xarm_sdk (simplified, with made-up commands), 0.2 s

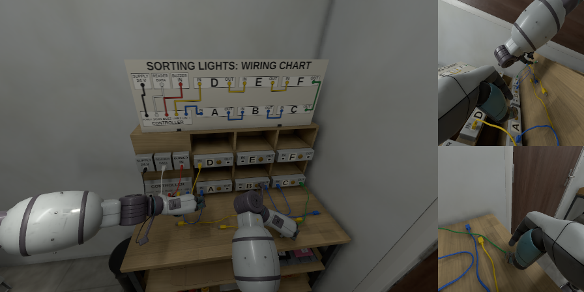R 594 -291 44, 34 -38 -86, -67 -74 7, 7, tips 22 39 152, 24 78 154, 9 54 91. L 627 91 147, 62 -32 -72, 2 92 -40, 11, tips 22 -36 153, 24 -80 155, 9 -55 93. Base. Head 0 29. Camera 157 0 695, 88 0 -48, 0 -100 0
right.set_servo_cartesian([593.7, -291.5, 43.7, 175.6, -30.5, -39.8])
right.set_gripper_position(49)
right.move_thumb(21.6, 38.7, 152.0)
right.move_index(23.5, 77.9, 153.7)
right.move_middle(8.7, 54.1, 91.0)
left.set_servo_cartesian([627.5, 91.1, 147.1, -151.0, 34.9, -163.6])
left.set_gripper_position(76)
left.move_thumb(21.6, -36.0, 153.3)
left.move_index(23.5, -79.6, 154.7)
left.move_middle(8.6, -54.6, 92.7)
base.move(0.0, 0.0, 0.0)
head.move(-0.1, 28.7)

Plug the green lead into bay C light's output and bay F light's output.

right.set_servo_cartesian([593.4, -293.7, 53.7, 176.0, -30.2, -34.1])
right.set_gripper_position(112)
right.move_thumb(21.4, 32.4, 153.1)
right.move_index(22.9, 83.3, 155.5)
right.move_middle(8.6, 54.5, 92.7)
left.set_servo_cartesian([626.5, 90.1, 148.1, -151.0, 34.9, -163.6])
left.move_thumb(21.6, -35.6, 153.3)
left.move_index(23.4, -79.5, 154.7)
left.move_middle(8.6, -54.6, 92.9)
